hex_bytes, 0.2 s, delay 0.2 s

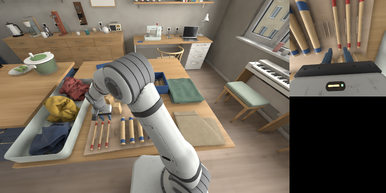R -258 606 380, 1 100 1, -99 1 -10, 36. Base. Head 3 46. Camera 1542, 0 72 70, 100 0 0

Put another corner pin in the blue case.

80B807803800800800ACC800800800800800
